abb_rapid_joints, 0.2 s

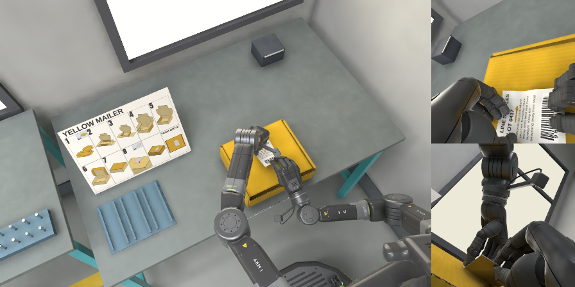R joints 36 16 -73 93 -70 -70 97, 547 -6 902, 93 0 -37, 37 0 93, 0, tips 15 40 124, 21 51 124, 3 51 125, -12 50 121, -28 49 110. L joints 83 11 -85 50 91 -55 -19, 630 7 885, -4 6 -100, -57 82 7, 28, tips 15 -25 124, 21 -67 125, 4 -68 124, -12 -70 122, -28 -72 109. Torso joints 287. Base. Camera 113 383 2112, 44 -17 -88, -43 -90 -4
T_ROB_R: MoveAbsJ [36.2,16.4,-73.0,92.8,-69.9,-69.9,97.2], vmax, fine, tool0;
T_ROB_R: g_MoveTo 0.0;
T_ROB_R: Set_thumb [15.1,40.0,123.8];
T_ROB_R: Set_index [21.3,50.7,124.3];
T_ROB_R: Set_middle [3.3,50.6,125.0];
T_ROB_R: Set_ring [-11.8,49.8,120.6];
T_ROB_R: Set_little [-27.7,48.9,109.5];
T_ROB_L: MoveAbsJ [82.6,10.8,-85.0,50.1,91.0,-54.9,-19.4], vmax, fine, tool0;
T_ROB_L: g_MoveTo 27.5;
T_ROB_L: Set_thumb [15.1,-24.7,124.1];
T_ROB_L: Set_index [20.8,-66.9,124.5];
T_ROB_L: Set_middle [4.1,-67.6,124.4];
T_ROB_L: Set_ring [-12.2,-69.8,121.9];
T_ROB_L: Set_little [-27.7,-71.9,109.5];
Set_torso [286.6];
Set_base [0.0,0.0,0.0];

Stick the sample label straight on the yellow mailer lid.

T_ROB_R: MoveAbsJ [36.2,16.4,-73.0,92.8,-69.8,-69.9,97.1], vmax, fine, tool0;
T_ROB_R: Set_thumb [15.6,39.5,123.8];
T_ROB_R: Set_index [21.2,50.7,124.3];
T_ROB_R: Set_middle [3.4,50.7,125.1];
T_ROB_R: Set_ring [-12.3,50.2,121.0];
T_ROB_L: MoveAbsJ [82.3,10.5,-85.3,49.4,90.9,-55.1,-19.7], vmax, fine, tool0;
T_ROB_L: g_MoveTo 31.3;
T_ROB_L: Set_thumb [15.2,-24.5,124.1];
T_ROB_L: Set_index [20.8,-71.9,126.5];
T_ROB_L: Set_middle [4.1,-70.5,126.3];
T_ROB_L: Set_little [-27.7,-71.8,109.5];
Set_base [0.2,0.0,0.0];
